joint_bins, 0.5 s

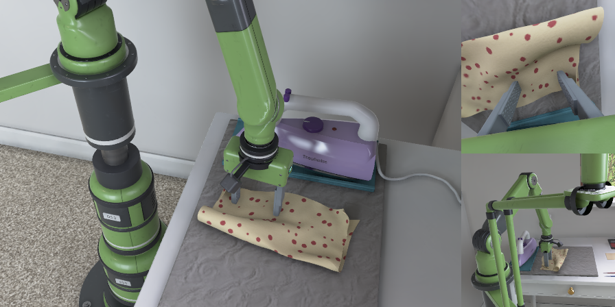R joints -21 53 106 -5 25 66, 377 146 21, 0 1 -100, -79 -62 0, 70. Camera 890 -212 769, -61 36 -70, 51 86 0

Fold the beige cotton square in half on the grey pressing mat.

141 118 123 118 145 115 173
